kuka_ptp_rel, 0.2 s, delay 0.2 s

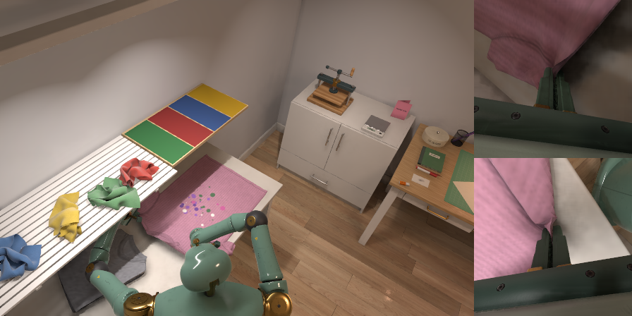R joints 128 -5 -127 98 129 -59 171, 443 38 799, 0 0 -100, -93 -37 0, 3. L joints 72 46 -49 66 93 -71 -102, 717 366 809, 53 -27 -81, -60 55 -58, 2. Torso joints 199. Base. Camera -354 31 2302, 70 -11 -70, -7 -99 8

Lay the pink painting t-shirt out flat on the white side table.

R: PTP_REL {A1 0.11, A2 -0.11, A3 0.07, A4 -0.13, A5 0.21, A6 -0.11, A7 0.15}
R: GRIP(18.4)
L: PTP_REL {A1 -0.11, A2 0.21, A3 0.00, A4 0.40, A5 0.08, A6 -0.10, A7 0.27}
L: GRIP(18.5)
